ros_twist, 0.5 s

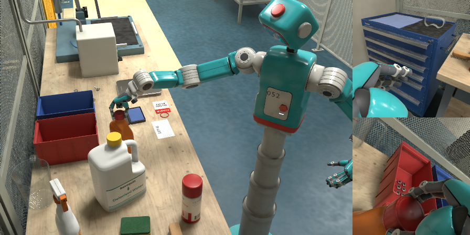R 377 -489 220, 21 1 -98, 37 -93 7, 32, tips 10 10 82, 16 51 83, 4 53 83, -6 26 39, -13 26 36. L 266 236 205, 14 -81 -57, -98 -17 0, 63, tips 10 8 81, 14 -70 82, 3 -70 83, -8 -70 80, -19 -69 68. Camera 1174 227 988, -69 -41 -60, -51 86 0

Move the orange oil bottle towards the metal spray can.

right_twist: {linear: {x: 0.001, y: 0.000, z: -0.001}, angular: {x: 0.01, y: 0.00, z: -0.90}}
right_gripper: {position: 0.017}
right_thumb: {thumb_x: 0.000, thumb_y: 0.000, thumb_z: 0.000}
right_index: {index_x: 0.000, index_y: 0.000, index_z: 0.000}
right_middle: {middle_x: 0.000, middle_y: 0.000, middle_z: 0.000}
right_ring: {ring_x: -0.002, ring_y: 0.002, ring_z: -0.003}
right_little: {little_x: 0.000, little_y: 0.002, little_z: -0.001}
left_twist: {linear: {x: 0.001, y: -0.001, z: 0.000}, angular: {x: 0.00, y: 0.00, z: 0.00}}
left_gripper: {position: 0.063}
left_thumb: {thumb_x: 0.000, thumb_y: 0.000, thumb_z: 0.000}
left_index: {index_x: 0.000, index_y: 0.000, index_z: 0.000}
left_middle: {middle_x: 0.000, middle_y: 0.000, middle_z: 0.000}
left_ring: {ring_x: 0.000, ring_y: 0.000, ring_z: 0.000}
left_little: {little_x: 0.000, little_y: 0.000, little_z: 0.000}
